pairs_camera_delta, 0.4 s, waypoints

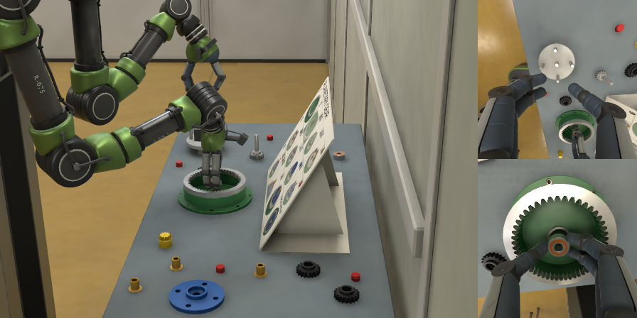R -59 51 1922, 1 92 39, -16 39 -91, 24, tips 0 -21 145, 12 21 146, -12 20 146. L -96 -186 2156, 2 92 40, 97 8 -24, 32, tips 0 25 145, 12 -24 146, -12 -24 146. Base. Camera 852, -2 -92 -39

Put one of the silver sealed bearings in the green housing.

R: position x=+1 y=+7 z=+3 rotation rx=+0.1 ry=+0.3 rz=-0.2 grip=-15 thumb thumb_x=+0 thumb_y=+6 thumb_z=-2 index index_x=+0 index_y=-6 index_z=-2 middle middle_x=+0 middle_y=-5 middle_z=-2 | L: position x=+0 y=+0 z=+0 rotation rx=-0.1 ry=-0.1 rz=+0.3 thumb thumb_x=+0 thumb_y=+0 thumb_z=+0 index index_x=+0 index_y=+0 index_z=+0 middle middle_x=+0 middle_y=+0 middle_z=+0 | base forward=+0 left=+0 turn_left=+0.0
